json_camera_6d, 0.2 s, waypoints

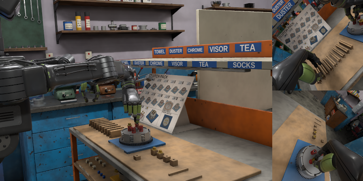R 2 127 1194, 5 99 14, 22 12 -97, 0, tips 15 36 124, 17 55 126, 6 45 63, -10 43 56, -22 42 51. L -231 46 1416, 4 99 12, -97 6 -25, 21, tips 15 -29 125, 24 -65 126, 6 -64 125, -10 -41 66, -21 -39 59. Base. Camera 398, -5 -99 -14
{"right": {"position": [0.002, 0.127, 1.194], "rotation": [0.975, -0.079, 0.208, 0.216, 0.121, -0.969], "gripper": 0.000, "thumb": [0.015, 0.036, 0.124], "index": [0.017, 0.055, 0.126], "middle": [0.006, 0.045, 0.063], "ring": [-0.010, 0.043, 0.056], "little": [-0.022, 0.042, 0.051]}, "left": {"position": [-0.231, 0.046, 1.416], "rotation": [0.257, 0.104, -0.961, -0.966, 0.064, -0.251], "gripper": 0.021, "thumb": [0.015, -0.029, 0.125], "index": [0.024, -0.065, 0.126], "middle": [0.006, -0.064, 0.125], "ring": [-0.010, -0.041, 0.066], "little": [-0.021, -0.039, 0.059]}, "base": [0.000, 0.000, 0.000]}

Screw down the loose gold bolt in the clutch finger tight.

{"right": {"position": [0.001, 0.127, 1.194], "rotation": [0.902, -0.096, 0.421, 0.430, 0.096, -0.898], "gripper": 0.001, "thumb": [0.015, 0.035, 0.124], "index": [0.016, 0.055, 0.126], "middle": [0.006, 0.045, 0.062], "ring": [-0.010, 0.043, 0.055], "little": [-0.021, 0.042, 0.051]}, "left": {"position": [-0.231, 0.046, 1.417], "rotation": [0.258, 0.107, -0.960, -0.966, 0.061, -0.252], "gripper": 0.021, "thumb": [0.015, -0.029, 0.125], "index": [0.024, -0.064, 0.126], "middle": [0.006, -0.064, 0.125], "ring": [-0.010, -0.041, 0.066], "little": [-0.021, -0.039, 0.059]}, "base": [0.000, 0.000, -0.001]}
